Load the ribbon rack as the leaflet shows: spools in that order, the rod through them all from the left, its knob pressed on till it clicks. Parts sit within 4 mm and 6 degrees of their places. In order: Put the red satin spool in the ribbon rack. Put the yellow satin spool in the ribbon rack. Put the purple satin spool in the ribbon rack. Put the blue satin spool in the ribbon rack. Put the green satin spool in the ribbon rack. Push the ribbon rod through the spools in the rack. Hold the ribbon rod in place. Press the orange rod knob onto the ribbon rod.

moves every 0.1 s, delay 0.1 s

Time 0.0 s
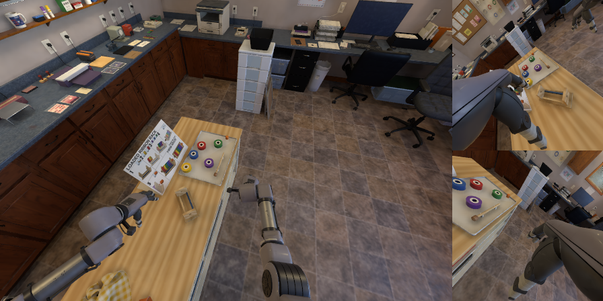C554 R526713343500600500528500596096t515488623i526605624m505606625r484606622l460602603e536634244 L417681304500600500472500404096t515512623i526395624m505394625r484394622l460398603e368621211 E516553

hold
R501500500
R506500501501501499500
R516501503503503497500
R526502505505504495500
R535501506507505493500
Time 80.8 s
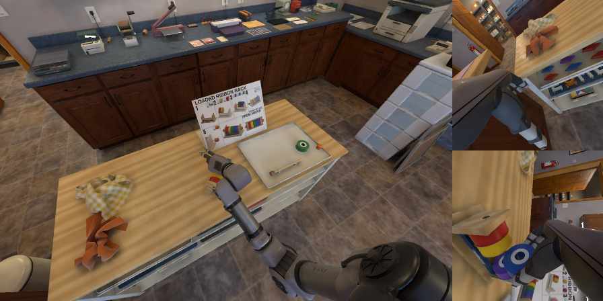C552 R491668357519572567404499528064t516503627i524584626m505580625r480645597l456622586e544657255 L391682199500600500567500426096t515512623i526395624m505394625r484394622l460398603e443622108 E458552

R497508502
hold
hold
hold
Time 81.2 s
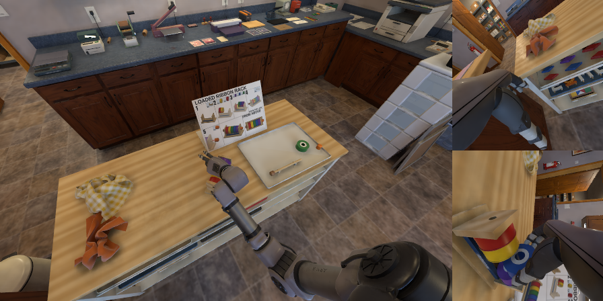C552 R489672358519572567404500527064t516503627i524584626m505580625r480645597l456622586e543657255 L391682199500600500567500426096t515512623i526395624m505394625r484394622l460398603e443622108 E458552

hold
R500501500501500500500
R500503500
R501504501
R501504502501499499500
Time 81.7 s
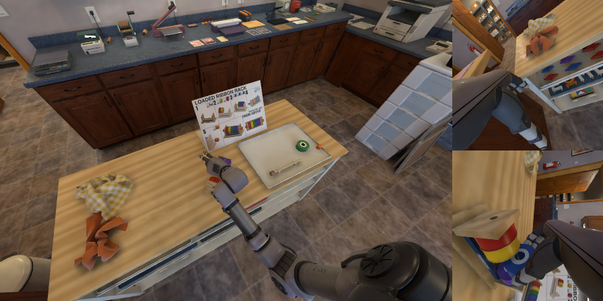C552 R489673358519571568404500527064t516503627i524584626m505580625r480645597l456622586e544657255 L391682199500600500567500426096t515512623i526395624m505394625r484394622l460398603e443622108 E458552

R501505502
R501505501501500500500
R501505501501500500500
R501505502
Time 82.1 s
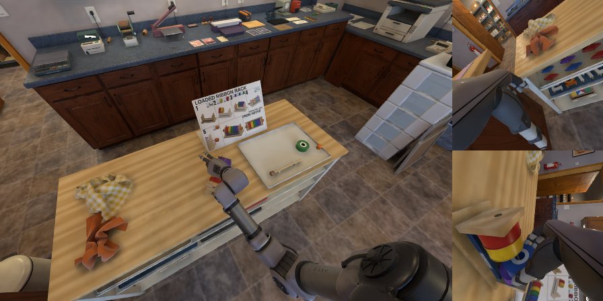C552 R490675359519570569403500526064t516503627i524584626m505580625r480645597l456622586e545657255 L391682199500600500567500426096t515512623i526395624m505394625r484394622l460398603e443622108 E458552

R501505502501500499500
R501504502
R500504501501500500500
R500503501
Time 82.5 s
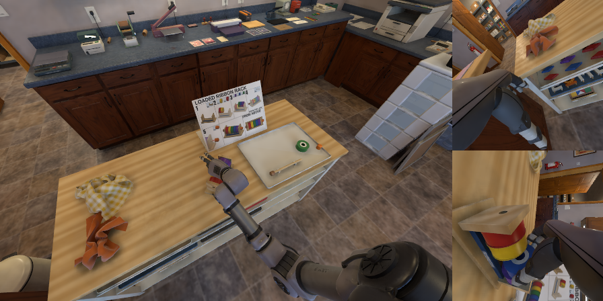C552 R490677360519569570403500526064t516503627i524584626m505580625r480645597l456622586e545657255 L391682199500600500567500426096t515512623i526395624m505394625r484394622l460398603e443622108 E458552

R500504501
R501504501
R500503501
R500503500
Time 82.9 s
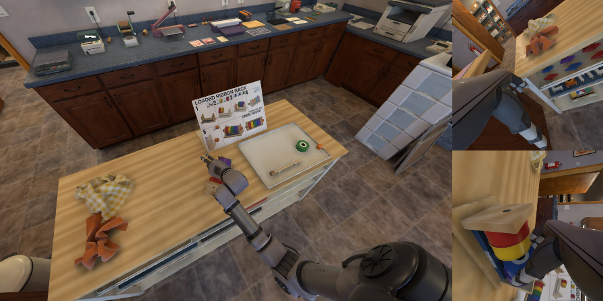C552 R490679360519569570403500526064t516503627i524584626m505580625r480645597l456622586e546657255 L391682199500600500567500426096t515512623i526395624m505394625r484394622l460398603e443622108 E458552

R500503500
R500503500
R501502500
R501502500
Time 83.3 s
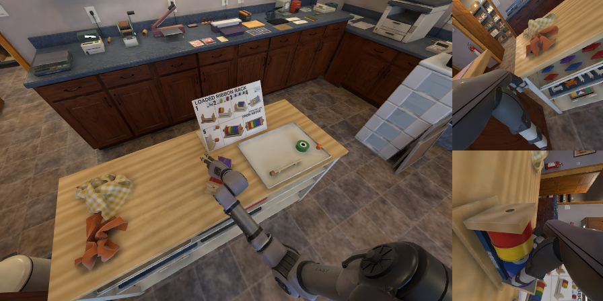C552 R490680360519569570403500526064t516503627i524584626m505580625r480645597l456622586e546657255 L391682199500600500567500426096t515512623i526395624m505394625r484394622l460398603e443622108 E458552

hold
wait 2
R500500501
R499500503
hold
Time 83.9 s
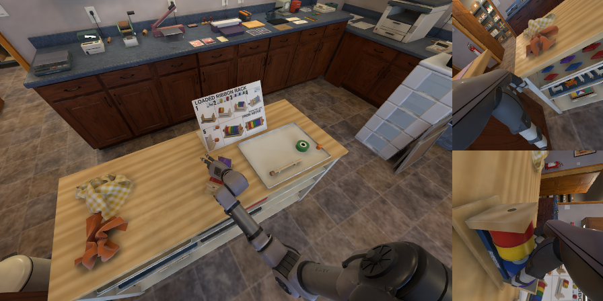C552 R490681360519569570403500526064t516503627i524584626m505580625r480645597l456622586e547657255 L391682199500600500567500426096t515512623i526395624m505394625r484394622l460398603e443622108 E458552

hold
hold
Rt499492498i501507500m500508500
Rt499494498m500513501
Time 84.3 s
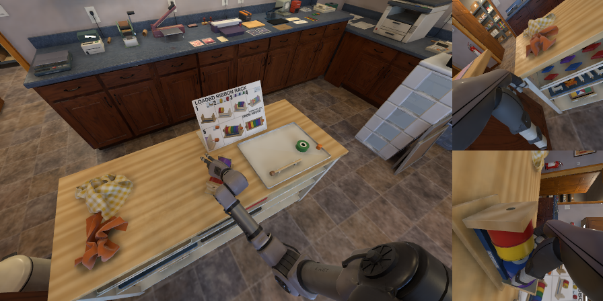C552 R490681361519569570403500526064t516503627i524584626m505580625r480645597l456622586e546657256 L391682199500600500567500426096t515512623i526395624m505394625r484394622l460398603e443622108 E458552

Rt499494498i501509500m500513501
Rt499493498i501506500m500513500
Rt500495499i501505500m500509499
Ri501505499m500505499
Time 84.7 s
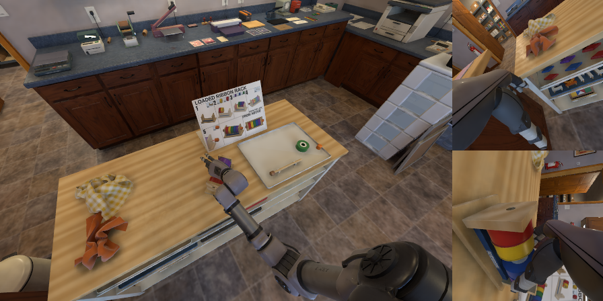C552 R490681361519569570403500526086t514494624i525594626m505597626r480645597l456622586e546657256 L391682199500600500567500426096t515512623i526395624m505394625r484394622l460398603e443622108 E458552

Rt500501500i500505499
Rt500501500
hold
hold
R500496500t500499500
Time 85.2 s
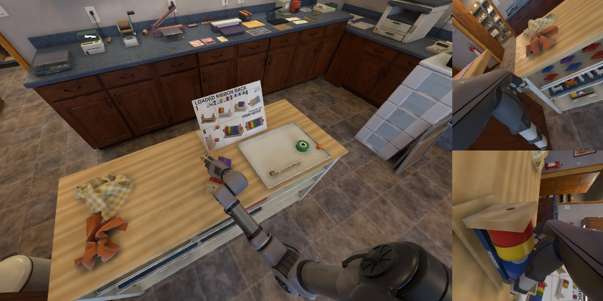C552 R490681361519569570403500526091t515494624i525599625m505600625r480645597l456622586e546657256 L391682199500600500567500426096t515512623i526395624m505394625r484394622l460398603e443622108 E458552

R501492500
R502485500
R502479500
R501475500
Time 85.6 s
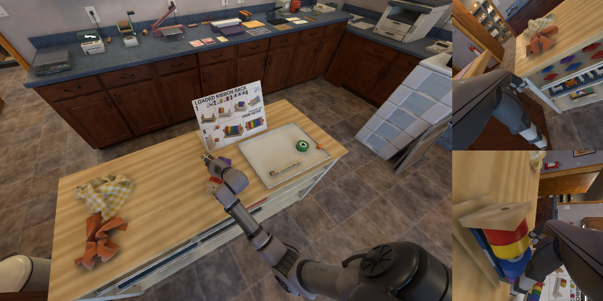C552 R490678361519569570403500526092t514493624i525599625m505600625r480645597l456622586e546657256 L391682199500600500567500426096t515512623i526395624m505394625r484394622l460398603e443622108 E458552

R501473500
R504476502500502502500
R508482504500505505500
R514489507501508508500
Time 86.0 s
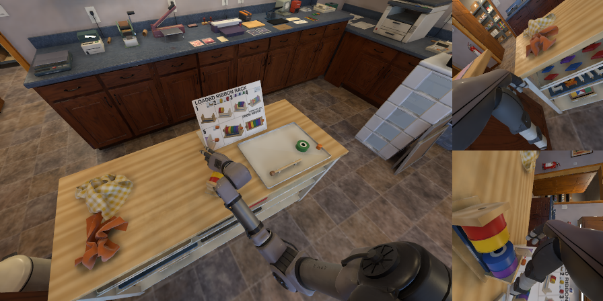C552 R491667361519569570404499526092t514493624i525599625m505600625r480645597l456622586e545657258 L391682199500600500567500426096t515512623i526395624m505394625r484394622l460398603e443622108 E458552

R518495510501510511500
R520497511501511512500
R521497513502512513500
R520498513502513513500
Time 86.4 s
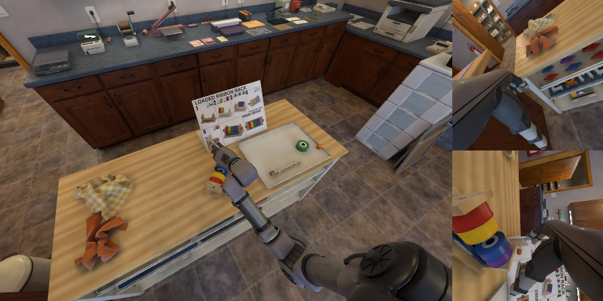C552 R499663365518571568410484540092t514493624i525599625m505600625r480645597l456622586e553657261 L391682199500600500567500426096t515512623i526395624m505394625r484394622l460398603e443622108 E458552

R520498511502513513500
R520497511502513513500
R520497512501512513500
R519498512501512513500
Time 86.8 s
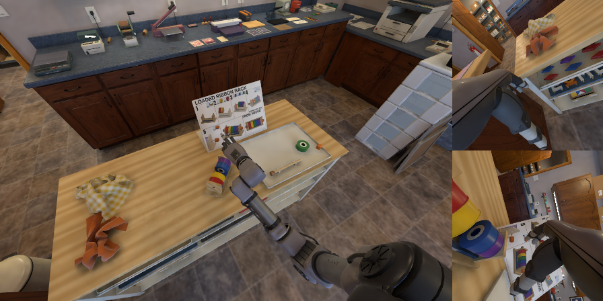C552 R508661370517573567425466556092t514493624i525599625m505600625r480645597l456622586e563657263 L391682199500600500567500426096t515512623i526395624m505394625r484394622l460398603e443622108 E458552

R519499512502512513500
R520499511502512513500
R521498511501513512500
R521498512501513512500
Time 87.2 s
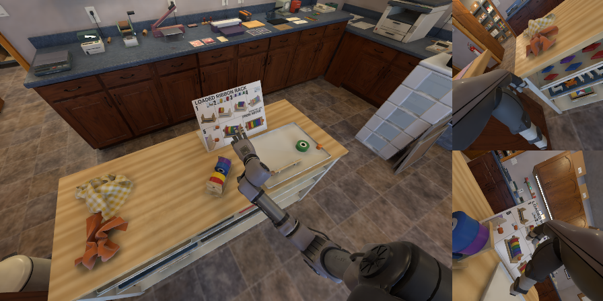C552 R516661376514575565445451567092t514493624i525599625m505600625r480645597l456622586e572655266 L391682199500600500567500426096t515512623i526395624m505394625r484394622l460398603e443622108 E458552

R520499512502512513500
R521499511502513513500
R522500510501513513500
R522499510501512513500
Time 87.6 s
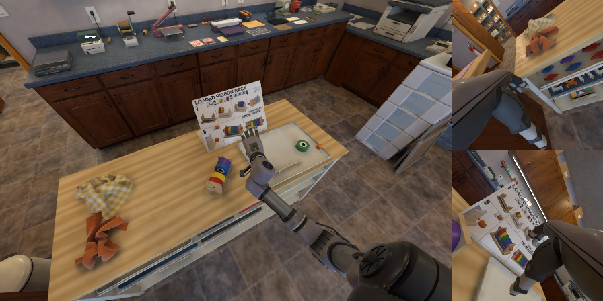C552 R526660381512576564469441575092t514493624i525599625m505600625r480645597l456622586e578653270 L391682199500600500567500426096t515512623i526395624m505394625r484394622l460398603e443622108 E458552

R522498510502513513500
R522498511502513513500
R521500511501512513500
R523500511501512513500
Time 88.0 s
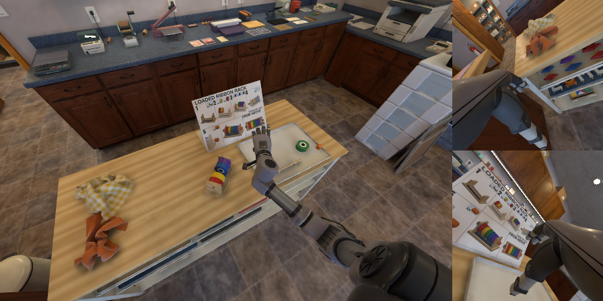C552 R535660385508577564496436577092t514493624i525599625m505600625r480645597l456622586e584650273 L391682199500600500567500426096t515512623i526395624m505394625r484394622l460398603e443622108 E458552

R524500510502513512500
R526502510502513512500
R527504509501513513500
R530505508501513513500
